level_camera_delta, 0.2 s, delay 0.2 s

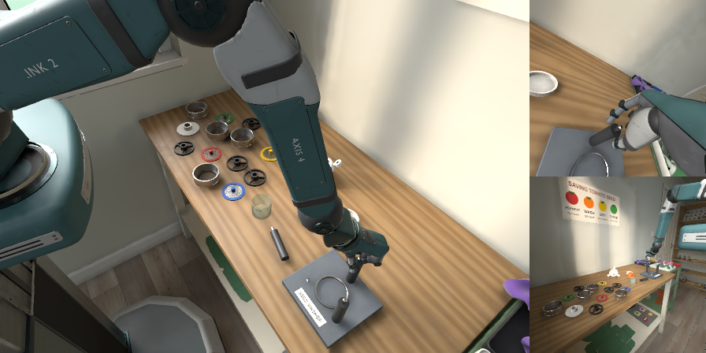R 206 616 332, 0 100 0, 100 0 2, 3, tips 1 34 124, 30 60 125, 7 45 70. Camera 718, 0 72 69, 100 0 0

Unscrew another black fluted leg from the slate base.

R500500500500500500509t517495500i485505500m500500500
